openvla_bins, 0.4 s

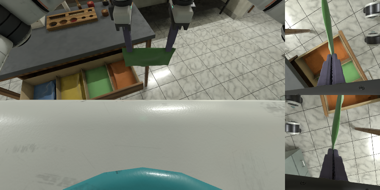R 121 -218 441, 0 41 91, 0 -91 41, 3. L -60 -217 441, 0 41 91, 0 91 -41, 2. Base. Head 0 66. Camera 1255, 0 -41 -91

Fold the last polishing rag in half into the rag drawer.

128 128 128 129 127 126 9 128 128 128 128 128 128 4 128 128 176 128 128
